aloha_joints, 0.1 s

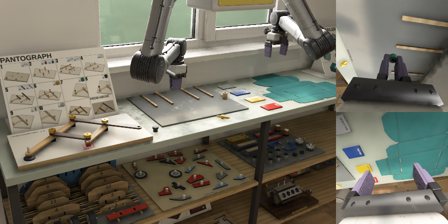R joints -36 17 35 132 33 -106 -12, 165 -447 189, 0 0 -100, 0 -100 0, 94. L joints -19 26 -42 128 6 -97 -45, 166 135 100, 0 -1 -100, 100 -7 0, 17. Torso joints 502. Base. Camera -1130 929 600, 80 -47 -38, -50 -87 2
[-0.331, 0.457, -0.740, 2.238, 0.096, -1.686, -0.789, 0.18, -0.620, 0.300, 0.609, 2.309, 0.584, -1.849, -0.217, 1.00, 0.502, 0.000, 0.000, 0.000]

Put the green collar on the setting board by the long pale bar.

[-0.434, 0.628, -0.653, 2.303, 0.170, -1.572, -0.800, 0.00, -0.620, 0.300, 0.609, 2.311, 0.584, -1.852, -0.216, 1.00, 0.502, 0.000, 0.000, 0.000]
